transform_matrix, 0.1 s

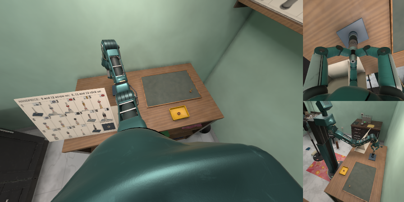R 669 24 980, -1 0 -100, -89 -45 1, 13, tips 0 -16 136, 12 7 136, -13 8 135. Base. Camera 98 -24 1493, 48 -19 -86, -36 -93 0
matrix: 0.449 -0.894 -0.007 0.669 -0.894 -0.449 -0.001 0.024 -0.002 0.006 -1.000 0.980; gripper: 0.013; thumb: 0.000 -0.016 0.136; index: 0.012 0.007 0.136; middle: -0.013 0.008 0.135
base: 0.000 0.000 0.000

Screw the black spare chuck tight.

matrix: 0.294 -0.956 0.005 0.669 -0.956 -0.294 0.002 0.024 0.000 -0.005 -1.000 0.981; gripper: 0.000; thumb: 0.000 -0.015 0.135; index: 0.011 0.006 0.135; middle: -0.012 0.007 0.134
